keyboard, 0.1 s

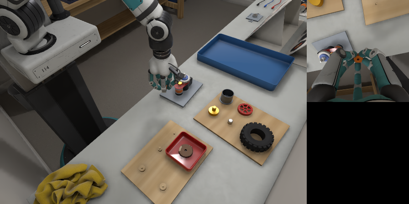R -7 552 554, 0 100 0, -94 0 35, 21, tips 0 -18 146, 18 -6 146, 12 15 146, -11 15 146, -17 -6 146. Camera 680, -7 76 65, 100 9 0

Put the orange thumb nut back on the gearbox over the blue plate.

> d15 r4 w17 q2 x15
